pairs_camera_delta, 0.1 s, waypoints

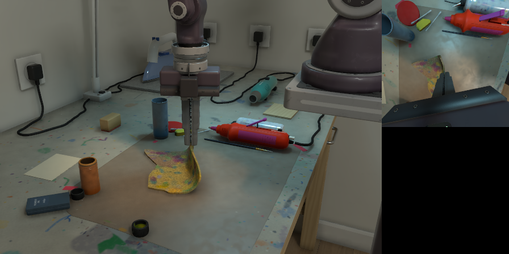R 0 22 769, 1 92 39, 100 2 -8, 2. Camera 381, -1 -92 -38

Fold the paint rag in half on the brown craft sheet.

position x=-55 y=+12 z=+11 rotation rx=+0.1 ry=+0.9 rz=+0.4 grip=-2
